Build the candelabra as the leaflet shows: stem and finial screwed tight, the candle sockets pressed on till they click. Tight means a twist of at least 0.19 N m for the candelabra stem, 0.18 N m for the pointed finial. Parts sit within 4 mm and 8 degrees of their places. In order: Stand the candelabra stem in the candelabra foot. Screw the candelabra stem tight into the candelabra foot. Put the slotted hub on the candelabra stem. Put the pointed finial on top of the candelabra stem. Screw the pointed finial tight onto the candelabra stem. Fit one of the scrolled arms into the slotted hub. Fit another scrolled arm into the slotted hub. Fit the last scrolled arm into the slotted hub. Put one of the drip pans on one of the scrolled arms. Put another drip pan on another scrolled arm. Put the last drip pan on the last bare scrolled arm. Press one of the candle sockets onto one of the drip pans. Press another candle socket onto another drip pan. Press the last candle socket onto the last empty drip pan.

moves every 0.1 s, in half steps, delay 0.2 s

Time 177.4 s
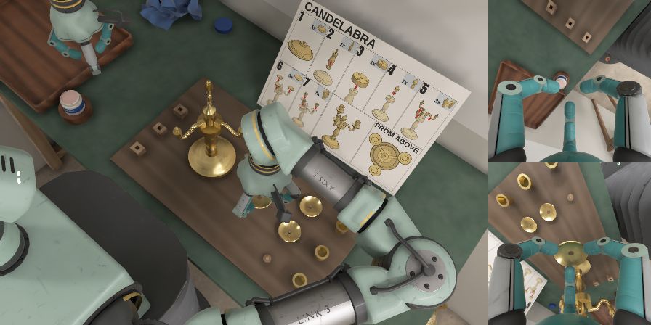C562 R510700350500600500402500521043t500473633i526516633m474516633e558652300 L426685407500600500543500410035t500525632i522488632m478488632e355630409

R442456628502514499500
R442456628502514499500
R443456632502514499500
R446458633502514499500
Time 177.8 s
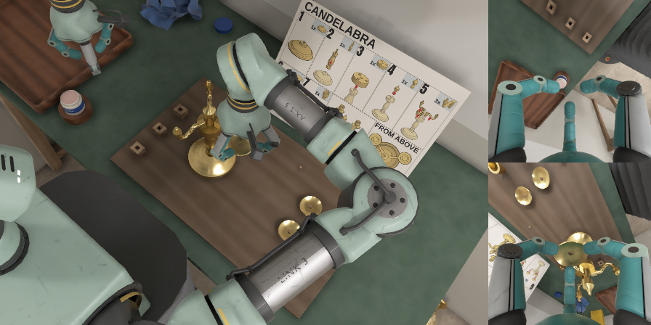C562 R501693370500600499404500528043t500473633i526516633m474516633e544645320 L426685407500600500543500410035t500525632i522488632m478488632e355630409

R446464633502516499500
R447474631502518499500
R452490617502516499500
R459506599504512499500
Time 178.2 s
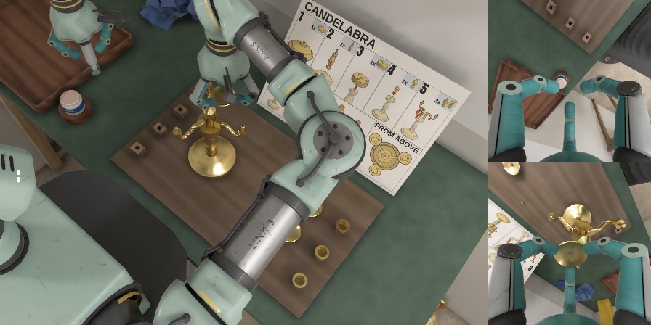C562 R492687394500600498407501536043t500473633i526516633m474516633e524639336 L426685407500600500543500410035t500525632i522488632m478488632e355630409

R473520568
R488526539504504499500
R498524515i495494498
R501514504
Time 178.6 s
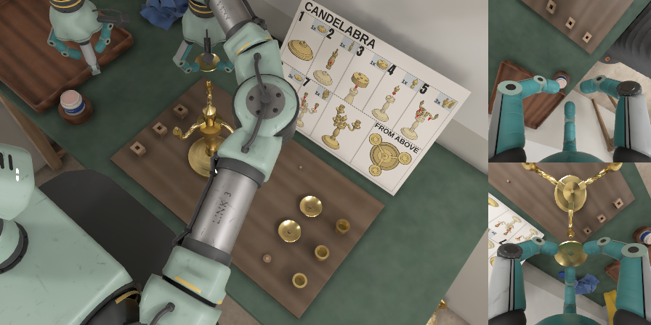C562 R484689411500600499410501543043t500473633i526516633m474516633e508639345 L425685407500600500543500410035t500525632i522488632m478488632e356630409

R500506500
hold
hold
R501498496
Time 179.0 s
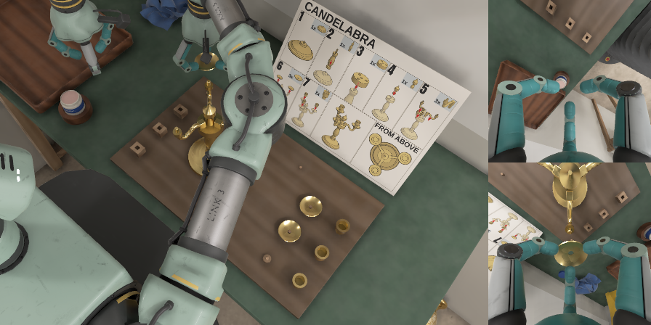C562 R484691412500600500410500543042t500473633i526515633m474516633e506641346 L426685407500600500543500410035t500525632i522488632m478488632e356630409

hold
hold
hold
hold
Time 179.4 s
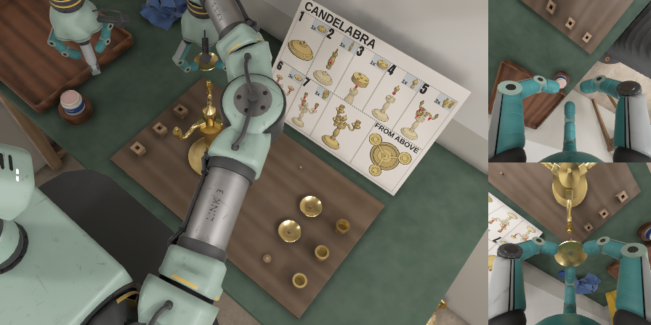C562 R484691412500600500410501543042t500473633i526515633m474516633e507641345 L425685407500600500543500410035t500525632i522488632m478488632e356630409

hold
hold
hold
R500498494
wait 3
R503508481503500503500i494496497m506495497
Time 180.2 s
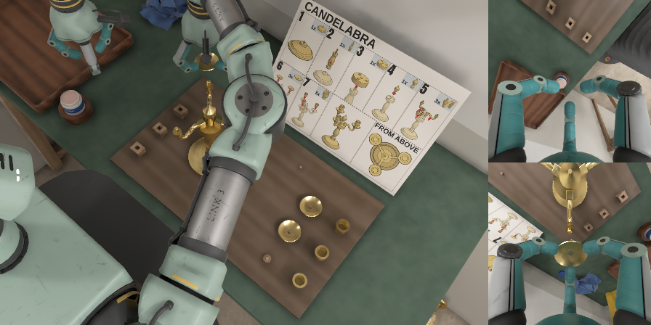C562 R485691412500600500410501543042t500473633i526515633m474516633e507641345 L426685407500600500543500410035t500525632i522488632m478488632e356630409

R505518465508500506500
R507524459510500507500
R508524462508500508500
R505520474505500505500
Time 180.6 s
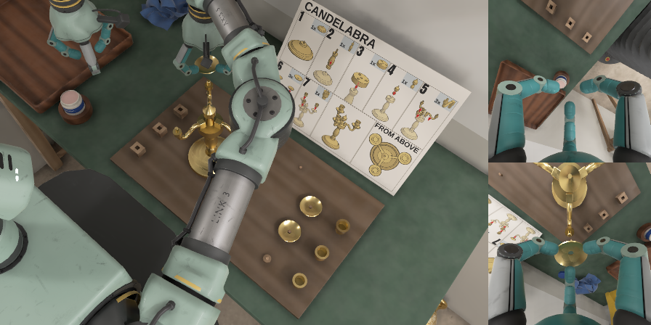C562 R485694408498600503410497543042t500473633i526516633m474516633e515644342 L425685407500600500543500410035t500525632i522488632m478488632e356630409

R500518485
R498514492
R499512496
R501512496
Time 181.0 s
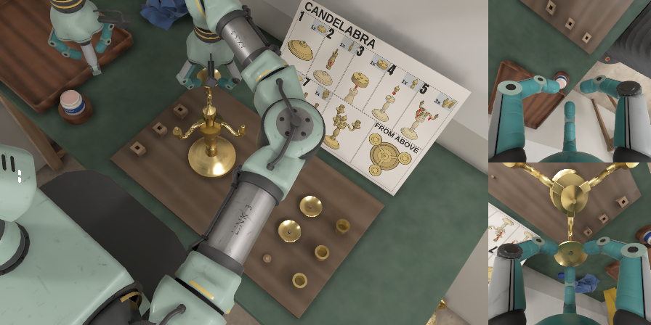C562 R485698405496600505410494543042t500473633i526516633m474516633e520648340 L426685407500600500543500410035t500525632i522488632m478488632e355630409

R503512495
R503514495
R500516494
hold
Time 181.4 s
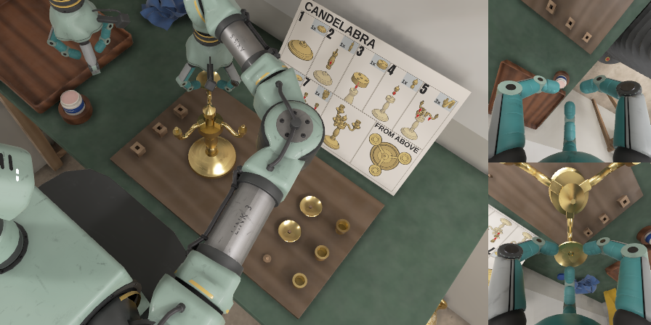C562 R486700406496600505410494543042t500473632i525516633m473515633e521650340 L426685407500600500543500410035t500525632i522488632m478488632e356630409

R499502496
hold
hold
hold
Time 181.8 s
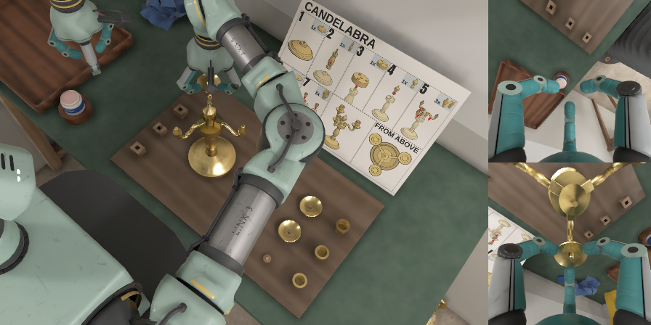C562 R486701406496600505410494543042t500473632i525516633m473515633e521651340 L426685407500600500543500410035t500525632i522488632m478488632e355630409

Rt500502499i498497499m504498498
Rt500500501i499500500m501500500
Rt500498500i501501500m499501500
Rt500497500i503502501m497501502
Rt500496501i504502503m496502504
Rt500494504i507504508m493504509
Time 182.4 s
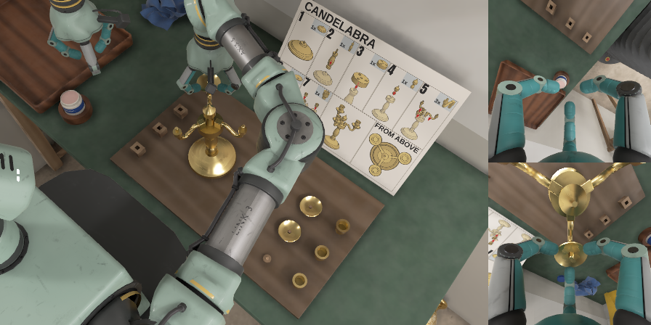C562 R486701405496600505410494543047t500471633i527517633m471516634e521651340 L426685407500600500543500410035t500525632i522488632m478488632e355630409

Rt500491508i506502507
Rm498501503
Rt500495504
Rt500497502
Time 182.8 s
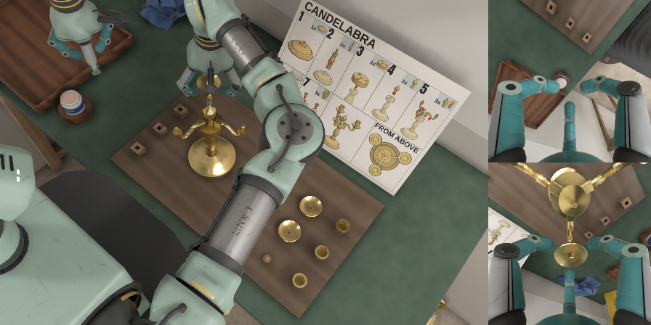C562 R486701405496600505410494543062t500463640i533520641m465520642e521651340 L426685407500600500543500410035t500525632i522488632m478488632e356630409

Rt500499500
hold
hold
hold
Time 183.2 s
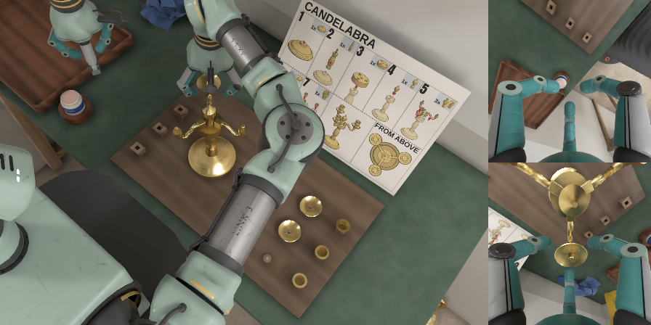C562 R486701405496600505410494543062t500461641i534520641m466519641e521651340 L426685407500600500543500410035t500525632i522488632m478488632e355630409

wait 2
R501488496
R501468496
R504446491
R506430484500496500500
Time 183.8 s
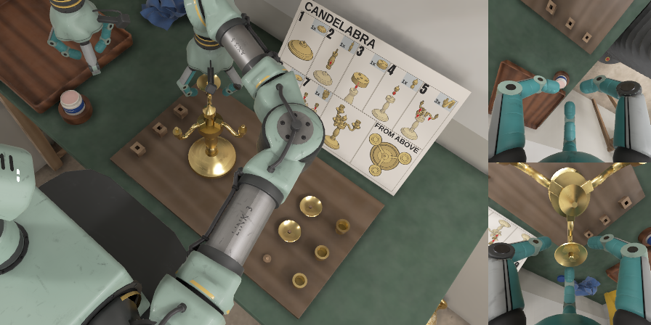C562 R486700405496600505410494543062t500461641i534520641m466519641e521650340 L426685407500600500543500410035t500525632i522488632m478488632e355630409

R521428463500492500500
R541438432500490500500
R565458405499486498500
R578480385498480499500
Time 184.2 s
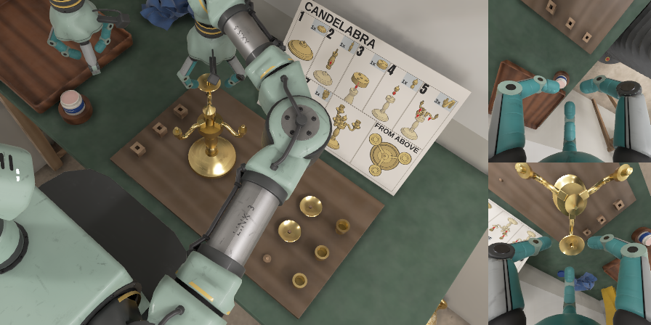C562 R489689401496600505409494540062t500461641i534520641m466519641e525642336 L425685407500600500543500410035t500525632i522488632m478488632e355630409

R584498377497478497500
R585512374497478497500e596516405
R584520377497480497500
R582524376498482499500
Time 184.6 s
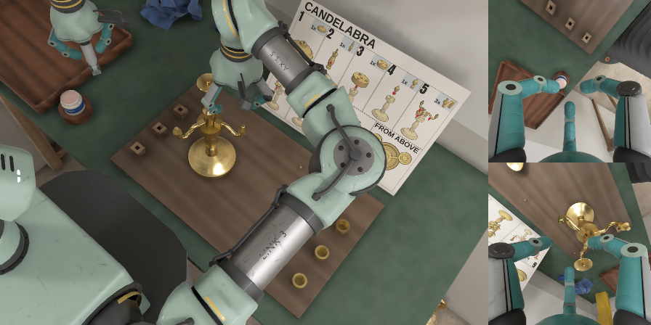C562 R505687378498600504404496528062t500461641i534520641m466519641e543641321 L426685407500600500543500410035t500525632i522488632m478488632e355630409

R580530378498484499500
R578536379498482499500
R574552386495480497500
R570568393495478497500
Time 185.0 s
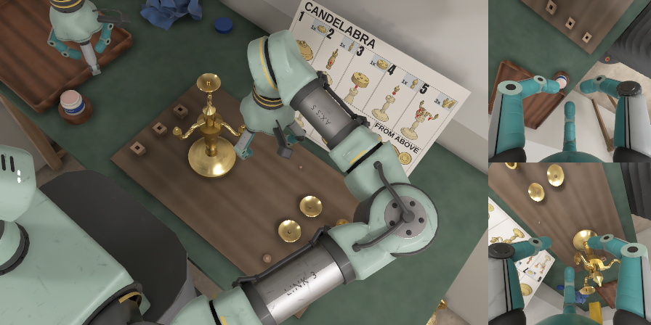C562 R517692360498600504402497519062t500461641i534520641m466519641e557645301 L426685407500600500543500410035t500525632i522488632m478488632e355630409

R563586406497478497500
R554604418498482499500
R544618436498484499500
R532628452498484499500
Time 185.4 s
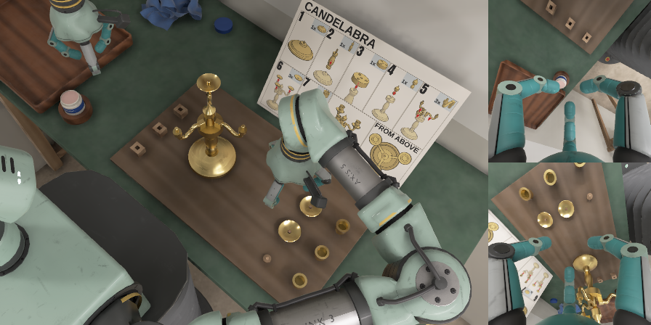C562 R529709342499600502400499505062t500461641i534520641m466519641e564653282 L426685407500600500543500410035t500525632i522488632m478488632e355630409

R521628469498484499500
R510618483499486498500
R504596493499490498500
R501570498499492498500
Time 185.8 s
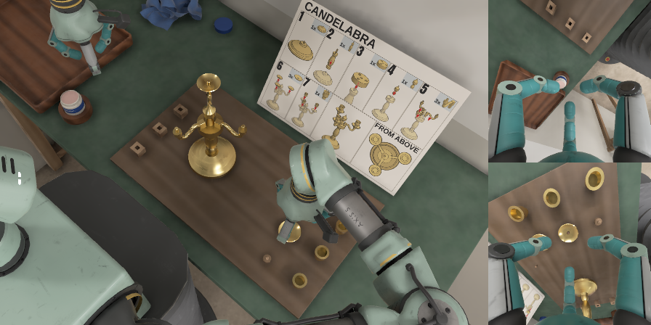C562 R533728337499600500400499497062t500461641i534520641m466519641e566665275 L426685407500600500543500410035t500525632i522488632m478488632e355630409

R500544500
R500524500
hold
R499502498
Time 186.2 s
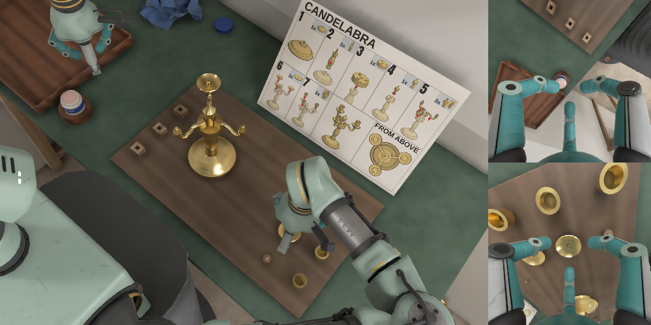C562 R533738337500600499400500493062t500461641i534520641m466519641e565671275 L426685407500600500543500410035t500525632i522488632m478488632e355630409

hold
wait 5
R498498501
hold
hold
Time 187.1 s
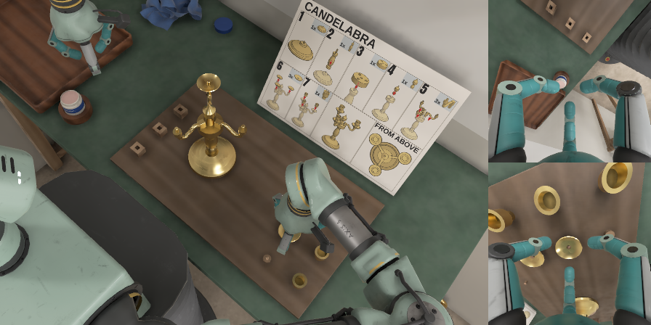C562 R533739337500600500400500494062t500461641i534520641m466519641e565671275 L426685407500600500543500410035t500525632i522488632m478488632e355630409

R500498500
hold
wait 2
R497512505t500502500i498499500m502499500
R494528510t500506499i493496498m507496498
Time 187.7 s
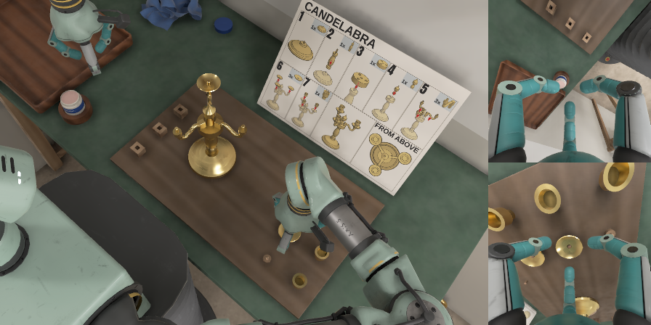C562 R533739338500600500400500494062t500461641i534520641m466519641e565671276 L426685407500600500543500410035t500525632i522488632m478488632e355630409

R494538508t500502500i498499500m502499500
R495536504t500505499i494496498m507496498
R498524501t500508497i490494496m511494496
R499514498t500509496i489493495m512494495
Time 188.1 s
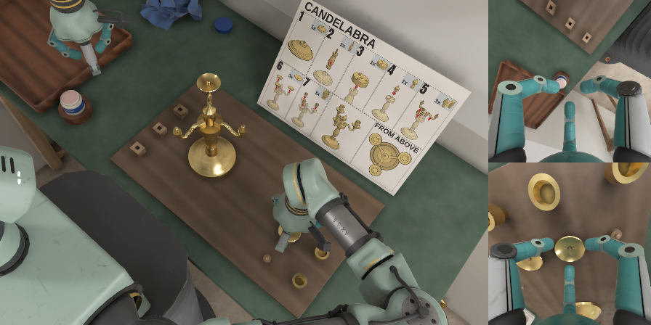C562 R532745339500600499400500494050t500466640i528516640m472516640e564675278 L426685407500600500543500410035t500525632i522488632m478488632e355630409

Rt500494500i506504500m493504500
Rt500492501i508505501m491506501
Rt500492501i509505501m491506501
Rt500497500i504502500m496503500
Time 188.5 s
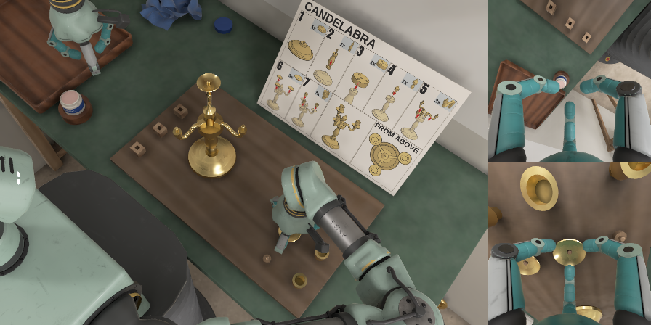C562 R532746339500600500400500494054t500464639i530517639m470517639e563676278 L426685407500600500543500410035t500525632i522488632m478488632e355630409

Rt500501500i501500500m500499500
Ri499499500m501499500
R499496498t500506496i491495494m509495494
R499494498t500506493i490494494m510494494
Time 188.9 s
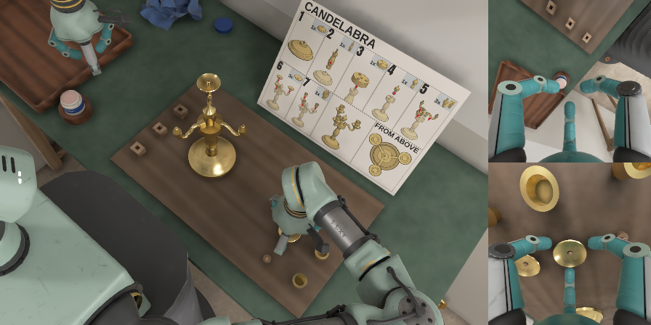C562 R532747339500600500400500494060t500462639i534519639m467519639e563676278 L426685407500600500543500410035t500525632i522488632m478488632e355630409

Rt500509494i496498495m504498495
Ri498499498m502499498
Rt500498502i499499498m501499498
Rt500498502i495497498m504497498
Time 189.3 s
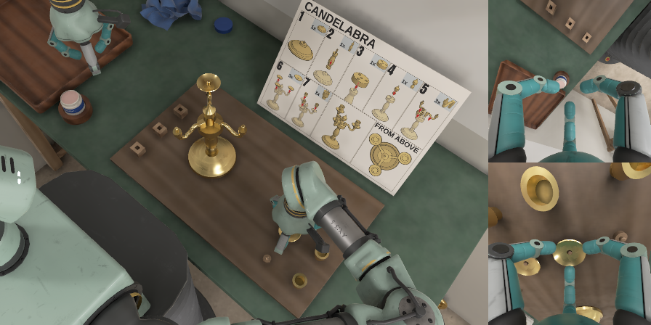C562 R532746339500600500400500494043t500472633i526515633m474515633e564676278 L426685407500600500543500410035t500525632i522488632m478488632e355630409

hold
Rt500503498i494497497m506497497
Ri493497497m507497497
Rt500503498
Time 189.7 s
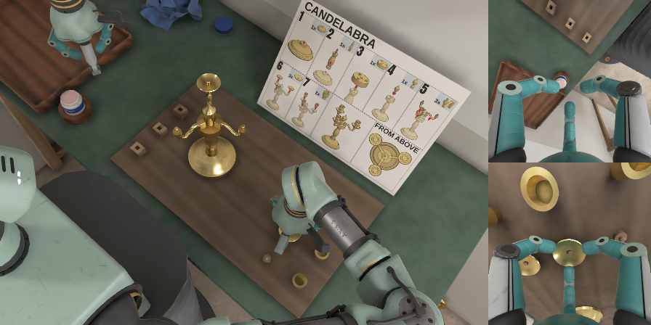C562 R532746339500600500400500494043t500469634i525514632m475514632e564676278 L426685407500600500543500410035t500525632i522488632m478488632e355630409

Ri492496496m508496496
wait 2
R499488498
R499480498
R499470498
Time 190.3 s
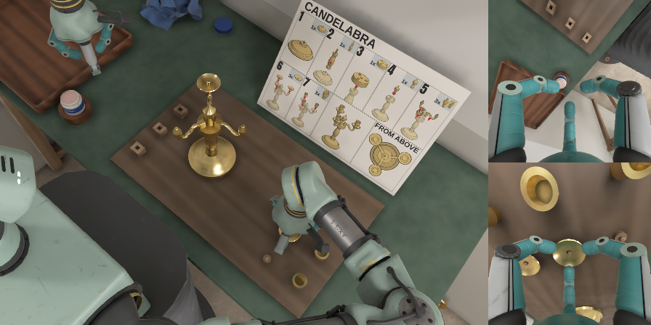C562 R532746339500600500400500494043t500470634i525514632m475514632e564676278 L426685407500600500543500410035t500525632i522488632m478488632e355630409

R498466499
R498466499
R498470499
hold
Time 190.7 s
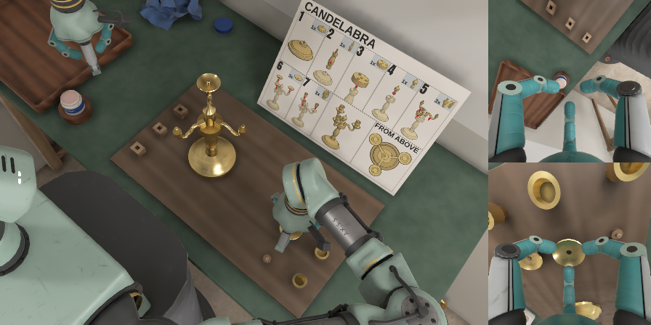C562 R532741340500600500400500494043t500469634i525513632m475513632e564673278 L426685407500600500543500410035t500525632i522488632m478488632e355630409

hold
R499496498
hold
hold
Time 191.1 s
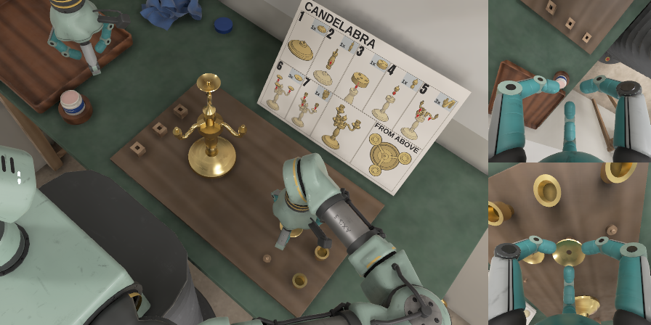C562 R532739340500600500400500494043t500469634i525513632m475513632e564672278 L426685407500600500543500410035t500525632i522488632m478488632e355630409

R498474499500502500500
R496448499500506500500
R491416505502510499500
R482396511500512500500
R467382524500514500500
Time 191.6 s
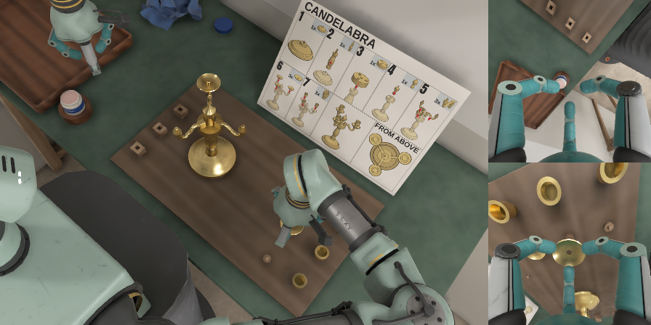C562 R532732340500600500400500496043t500469634i525513632m475513632e565668278 L426685407500600500543500410035t500525632i522488632m478488632e355630409

R449376533500516500500
R431380544500520500500
R417390552500524500500
R403404560498524501500
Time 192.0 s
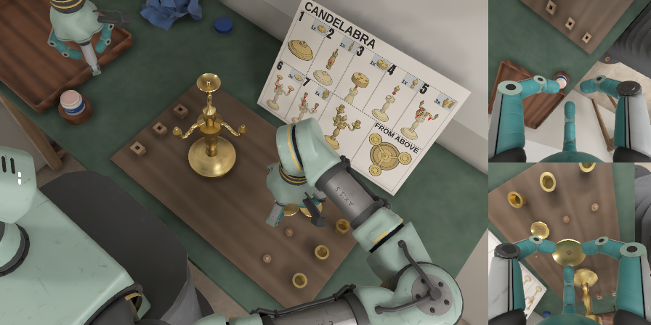C562 R523709346500600500400500508042t500469634i525513632m475513632e563657287 L426685407500600500543500410035t500525632i522488632m478488632e355630409

R394418565498524501500
R386432569500522500500
R385440572500522500500
R384446576501522502500
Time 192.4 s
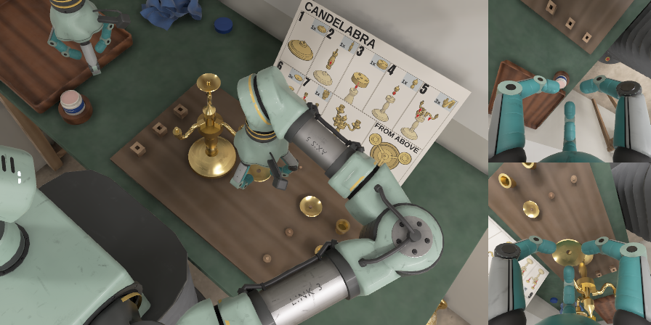C562 R505696358501600499402501522042t500469634i525513632m475513632e554649307 L426685407500600500543500410035t500525632i522488632m478488632e355630409

R385448578501522502500
R383456580502526501500
R386466575502528499500
R397484568502522499500
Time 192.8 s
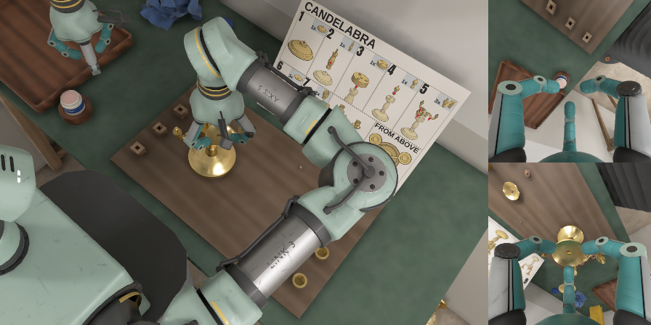C562 R487688371500600499406500533042t500469634i525513632m475513632e539643326 L426685407500600500543500410035t500525632i522488632m478488632e355630409

R414500555502516499500
R442516537
R468524519502506501500
R487520506
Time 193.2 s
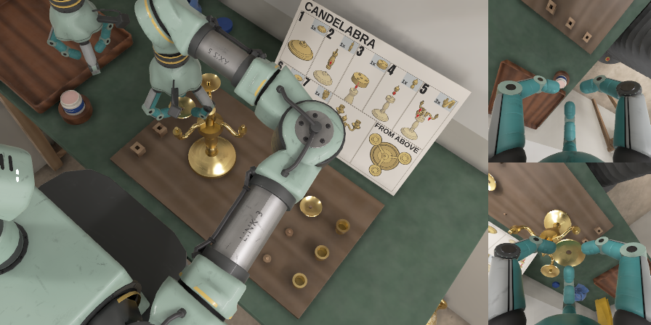C562 R471688381501600499410501544042t500469634i525513632m475513632e524642337 L425685407500600500543500410035t500525632i522488632m478488632e356630409

hold
R499504496
hold
Rt500503500i492497496m509497496
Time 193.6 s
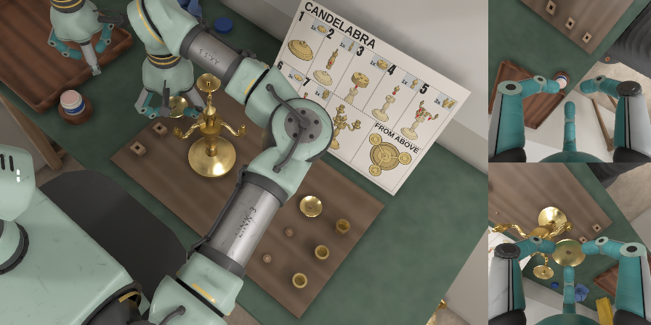C562 R469691383500600500411500545042t500469634i525513632m475513632e523645338 L426685407500600500543500410035t500525632i522488632m478488632e356630409

R499498498500502500500
hold
hold
hold
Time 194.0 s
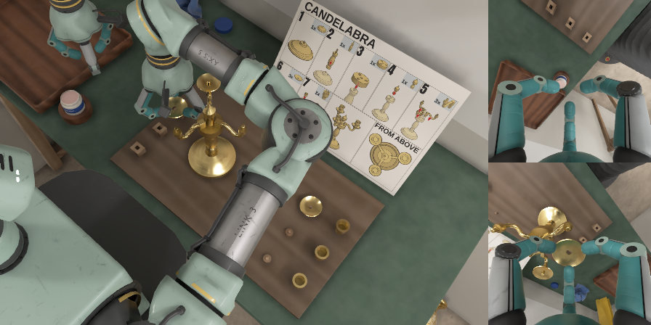C562 R469691383500600500411500546042t500469635i525513632m475513632e522645339 L425685407500600500543500410035t500525632i522488632m478488632e355630409

R499496496
hold
R498496494
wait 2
R501496496
hold
